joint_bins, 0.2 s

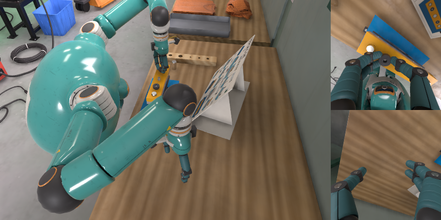R joints 127 130 -77 121 114 -110 -74, 286 -464 213, 0 -1 -100, -11 99 -1, 86, tips 0 -52 145, 12 51 147, -12 51 147. L joints 131 53 -72 120 -65 91 15, 351 38 177, 1 0 -100, 15 -99 0, 17, tips 0 17 145, 12 -16 146, -12 -17 146. Torso joints 406. Base. Camera 178 -807 784, 15 69 -71, 97 -23 -1

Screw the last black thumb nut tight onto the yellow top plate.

128 128 128 128 128 128 128 175 128 128 128 128 128 128 128 128 128 117 124 143 129 123 139 43 4 128 128 128 128 128 128 128 128 128 128 128 128 128
